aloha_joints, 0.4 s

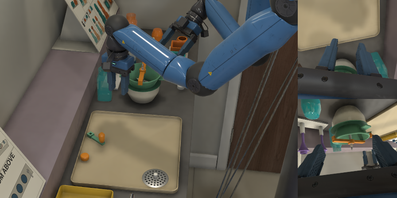R joints 61 -10 116 52 -111 -86, 344 -352 163, 56 52 -65, -68 73 0, 94. L joints -35 29 77 0 -107 -80, 511 -83 153, -1 0 -100, 91 -42 -1, 38. Torso joints 806. Base. Camera 350 1219 1034, 4 -82 -58, -100 -6 3
[-0.602, 0.513, 1.347, 0.007, -1.866, -1.402, 0.41, 1.063, -0.177, 2.029, 0.909, -1.933, -1.503, 1.00, 0.806, 0.000, 0.000, 0.000]

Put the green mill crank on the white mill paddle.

[-0.464, 0.472, 1.349, 0.003, -1.826, -1.699, 0.41, 1.126, -0.178, 1.964, 1.051, -1.934, -1.537, 1.00, 0.806, 0.000, 0.000, 0.000]
